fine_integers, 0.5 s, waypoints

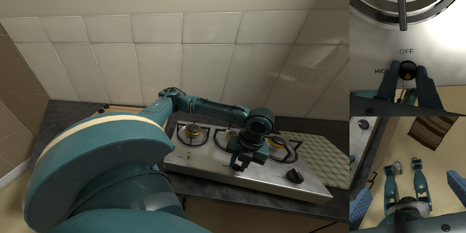R 402 -108 479, 0 0 -100, 0 -100 0, 110. L 403 183 88, 1 0 -100, 51 -86 1, 25. Base. Head 60 34. Camera 73 76 486, 41 72 -56, 87 -50 0
40199,-10786,47939,-31408,18,-19,11000,40268,18271,8825,30242,8278,125,2505,0,0,0,10508,5991

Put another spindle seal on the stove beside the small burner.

40268,-10736,47918,-31410,20,-7,11000,40332,18304,9354,30262,8291,153,4106,-62,43,-2,10452,5992
